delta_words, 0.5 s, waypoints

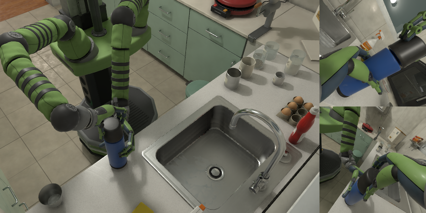R -176 805 585, 10 99 11, 67 -15 72, 77, tips 14 -4 147, 24 87 144, 6 89 144. L -187 931 582, -47 1 -88, -88 0 47, 76, tips 14 3 146, 23 -87 145, 6 -88 145. Camera 1046, 0 76 65, 100 -1 0

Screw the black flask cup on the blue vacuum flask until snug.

R left 1 down 1 away 1 cw 15 close 14t501529503i498472495m500485497 L right 0 tipaway 0 close 15t502474503i499527495m500514496
